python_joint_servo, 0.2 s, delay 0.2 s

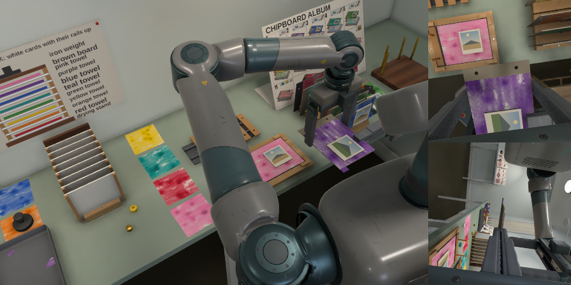R joints 70 74 -98 119 -4 55 -26, 389 -177 176, -19 98 0, 0 0 100, 1. L joints 103 2 -90 107 -78 86 -64, 440 -111 184, 0 0 -100, 19 -98 0, 119. Torso joints 630. Camera -182 380 966, 66 -18 -73, -33 -94 -7
right.servo_j([1.220, 1.292, -1.716, 2.080, -0.064, 0.955, -0.454])
right.gripper.move(0.001)
left.servo_j([1.791, 0.043, -1.579, 1.873, -1.361, 1.506, -1.123])
left.gripper.move(0.119)
torso.move(0.630)

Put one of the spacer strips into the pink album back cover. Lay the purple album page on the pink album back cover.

right.servo_j([1.221, 1.303, -1.714, 2.063, -0.064, 0.983, -0.452])
right.gripper.move(0.016)
left.servo_j([1.791, 0.042, -1.579, 1.871, -1.360, 1.507, -1.124])
left.gripper.move(0.113)
